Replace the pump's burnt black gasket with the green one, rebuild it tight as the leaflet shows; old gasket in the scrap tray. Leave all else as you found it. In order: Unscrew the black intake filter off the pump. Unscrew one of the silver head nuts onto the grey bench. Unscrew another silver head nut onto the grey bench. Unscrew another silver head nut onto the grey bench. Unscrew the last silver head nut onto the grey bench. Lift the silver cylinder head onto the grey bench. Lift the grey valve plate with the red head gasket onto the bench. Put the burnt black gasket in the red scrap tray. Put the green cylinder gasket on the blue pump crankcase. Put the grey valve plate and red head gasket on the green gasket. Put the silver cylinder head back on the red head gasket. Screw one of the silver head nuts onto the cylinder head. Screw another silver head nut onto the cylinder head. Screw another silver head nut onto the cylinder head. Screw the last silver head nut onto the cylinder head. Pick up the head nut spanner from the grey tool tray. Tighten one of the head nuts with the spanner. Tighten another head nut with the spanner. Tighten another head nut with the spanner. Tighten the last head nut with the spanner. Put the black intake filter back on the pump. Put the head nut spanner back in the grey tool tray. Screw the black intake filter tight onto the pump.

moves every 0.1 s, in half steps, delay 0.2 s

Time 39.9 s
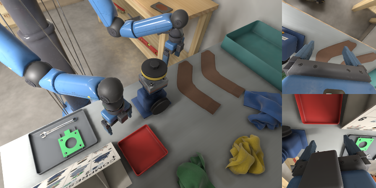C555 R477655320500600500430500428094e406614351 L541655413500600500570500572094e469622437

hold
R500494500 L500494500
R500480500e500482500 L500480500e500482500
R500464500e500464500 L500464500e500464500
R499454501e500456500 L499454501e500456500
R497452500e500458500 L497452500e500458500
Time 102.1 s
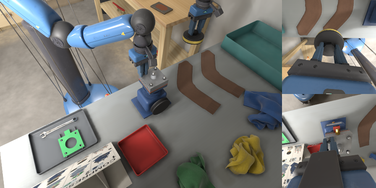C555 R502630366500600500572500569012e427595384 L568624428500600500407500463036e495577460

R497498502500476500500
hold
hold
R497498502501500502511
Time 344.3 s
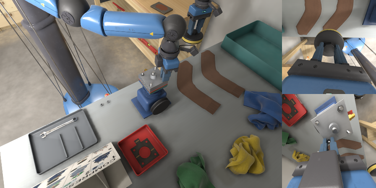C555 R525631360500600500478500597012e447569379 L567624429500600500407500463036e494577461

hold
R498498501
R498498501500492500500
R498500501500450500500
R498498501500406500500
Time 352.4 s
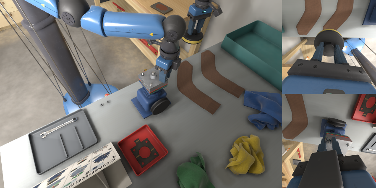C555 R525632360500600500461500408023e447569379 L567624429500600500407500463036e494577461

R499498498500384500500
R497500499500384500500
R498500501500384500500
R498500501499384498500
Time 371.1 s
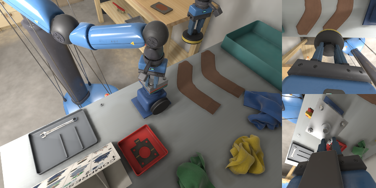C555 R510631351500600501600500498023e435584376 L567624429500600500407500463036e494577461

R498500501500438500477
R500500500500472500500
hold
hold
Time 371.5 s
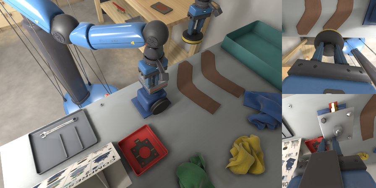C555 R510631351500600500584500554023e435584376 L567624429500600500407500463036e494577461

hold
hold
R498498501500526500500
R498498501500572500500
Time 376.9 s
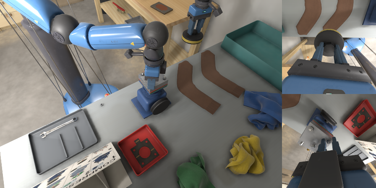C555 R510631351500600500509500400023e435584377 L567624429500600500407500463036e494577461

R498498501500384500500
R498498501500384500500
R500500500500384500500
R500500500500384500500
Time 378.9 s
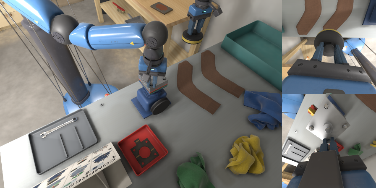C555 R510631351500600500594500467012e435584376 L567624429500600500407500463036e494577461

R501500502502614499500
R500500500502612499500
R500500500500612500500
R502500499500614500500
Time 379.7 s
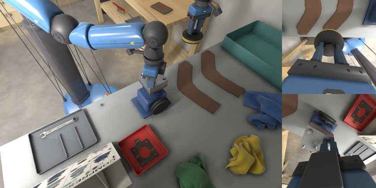C555 R510631352500600500451500413012e435584377 L566624429500600500407500463036e494577461

R501500497499614498500
R501500497500612500500
R501500497500612500500
R501500497500614500500
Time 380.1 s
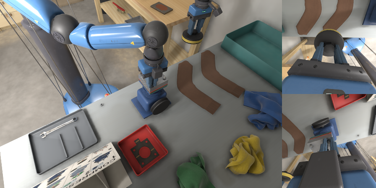C555 R510631352500600500402500481012e435584377 L567624429500600500407500463036e494577461

R501500497499614498500
R498500497499614498500
R498500497500612500500
R498500497500612500500
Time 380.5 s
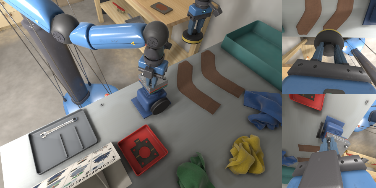C555 R511631352500600500423500563012e435584377 L567624429500600500407500463036e494577461

R499500498500606500500
R497500499500566500500
hold
R497500499
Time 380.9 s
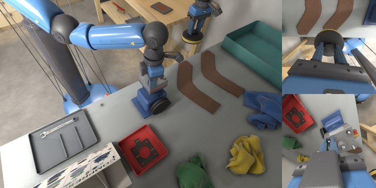C555 R511631351501600500491500600012e435584376 L567624429500600500407500463036e494577461

R497500499498500501500
hold
hold
R497500499500500500511
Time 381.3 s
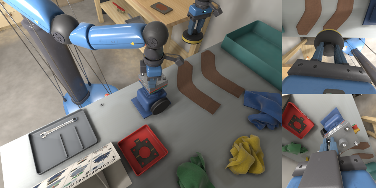C555 R511631351500600500495500600012e435584377 L567624429500600500407500463036e494577461

hold
hold
hold
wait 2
R500498500500492500500
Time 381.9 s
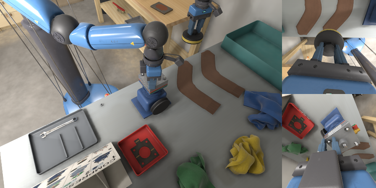C555 R510632351500600500495500600023e435585377 L567624429500600500407500463036e494577461

R500498500500450500500
R500498500500406500500
R498500501500386500500
R498500501500384500500
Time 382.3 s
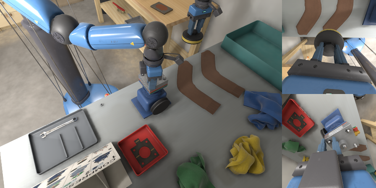C555 R510631351500600500469500595023e435584377 L567624429500600500407500463036e494577461

R500498500500384500500
R500498500500384500500
R498500501500384500500
R498500501500384500500
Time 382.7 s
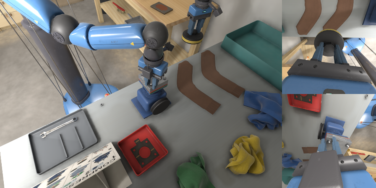C555 R510631351500600500406500535023e435584376 L567624429500600500407500463036e494577461

R500498500500384500500
R500498500500384500500
R500500500500384500500
R498500501500382500500
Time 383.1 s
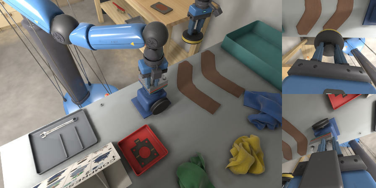C555 R510631351500600500414500449023e435584376 L567624429500600500407500463036e494577461

R498498501500384500500
R500498500499384498500
R500498500499384498500
R497500499498384501500
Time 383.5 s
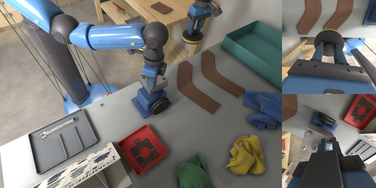C555 R510631351500600500486500401023e435584376 L567624429500600500407500463036e494577461

R497500499498384501500
R500498500500384500500
R500498500500384500500
R498500501500384500500
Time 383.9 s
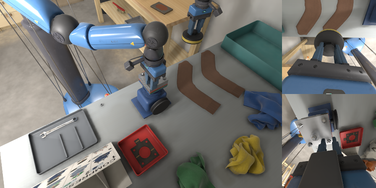C555 R510631351500600500569500428023e435584376 L567624429500600500407500463036e494577461

R498500501500382500500
R500498500500386500500
R500498500500400500500
R498500501500422500477
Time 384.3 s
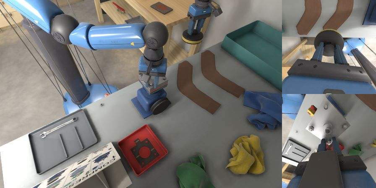C555 R510632351500600500600500509023e435584376 L567624429500600500407500463036e494577461

R498500501499456498500
R500498500499486498500
R500498500500498500500
R500498500500508500500
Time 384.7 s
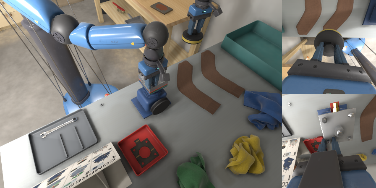C555 R510632351500600500584500554013e435584377 L567624429500600500407500463036e494577461

R500498500500548500500
R500498500500592500500
R500500500500610500500
R500500500500612500500
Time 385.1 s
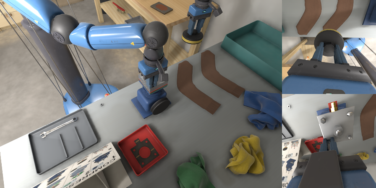C555 R510632351500600500595500531012e435584377 L567624429500600500407500463036e494577461

R500500500500614500500
R500500500500614500500
R500500500500612500500
R500500500500612500500
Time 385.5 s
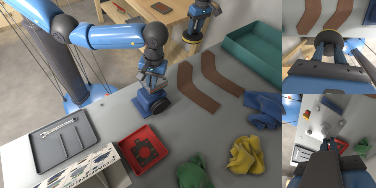C555 R510632351500600500585500447012e435584377 L567624429500600500407500463036e494577461

R500500500500614500500
R500500500500614500500
R500500500499612498500
R500500500499612498500
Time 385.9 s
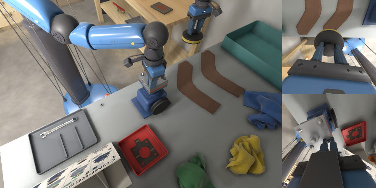C555 R510632351500600500514500401012e435584377 L567624429500600500407500463036e494577461

R500500500500614500500
R500500500502614499500
R499500498502612499500
R499500498500612500500
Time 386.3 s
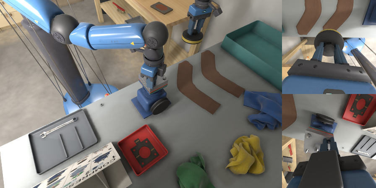C555 R510632352500600500433500426012e435584377 L567624429500600500407500463036e494577461

R499500498500614500500
R499500498500614500500
R499500498500612500500
R499500498500612500500
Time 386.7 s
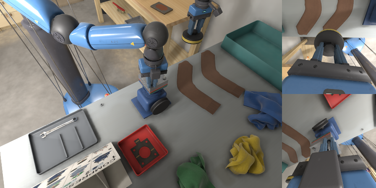C555 R510632352500600500400500503012e435584376 L567624429500600500407500463036e494577461

R499500498500614500500
R499500498500614500500
R499500498500612500500
R499500498500604500500
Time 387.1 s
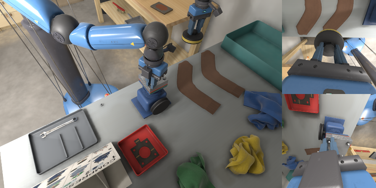C555 R510632352500600500438500579012e435584376 L567624429500600500407500463036e494577461

R499500498500566500500
hold
hold
hold
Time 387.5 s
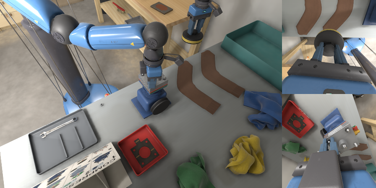C555 R510632351500600500495500600012e435584376 L567624429500600500407500463036e494577461

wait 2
R499500498498500501511
hold
R499500498500500500500
hold
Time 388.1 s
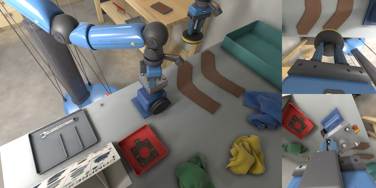C555 R510632351500600500495500600012e435584377 L567624429500600500407500463036e494577461

hold
hold
R498500501500488500500
R499500503500444500500
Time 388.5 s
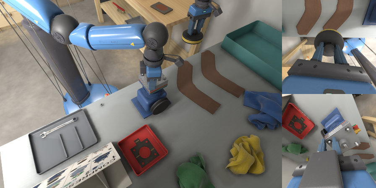C555 R510632351500600500495500600023e435584376 L567624429500600500407500463036e494577461

R498500501500402500500
R500500500500386500500
R500500500500386500500
R500500500500384500500
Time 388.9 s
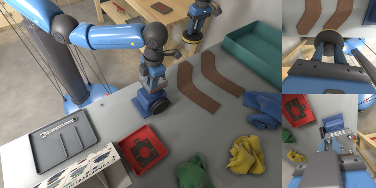C555 R510632351500600500437500578023e435584376 L567624429500600500407500463036e494577461

R499500498500384500500
R499498498500384500500
R500500500500382500500
R500500500500384500500
